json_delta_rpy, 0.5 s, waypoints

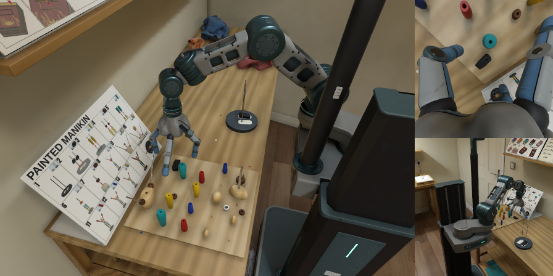R -71 597 80, -11 -1 -99, -13 99 0, 116, tips 0 -67 158, 124 0 138, 0 68 158, -124 0 138. Base. Camera -670 307 758, 70 20 -68, 28 -96 0

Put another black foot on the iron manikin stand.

{"arm": {"position": {"x": 0.6, "y": 0.0, "z": -32.0}, "rotation": {"roll": -0.2, "pitch": 0.8, "yaw": 0.0}, "grip": 0.47, "thumb": {"thumb_x": 0.0, "thumb_y": 22.3, "thumb_z": 0.0}, "index": {"index_x": -0.6, "index_y": 0.0, "index_z": 0.4}, "middle": {"middle_x": 0.0, "middle_y": -21.4, "middle_z": 0.0}, "ring": {"ring_x": -0.1, "ring_y": 0.0, "ring_z": 0.2}}}
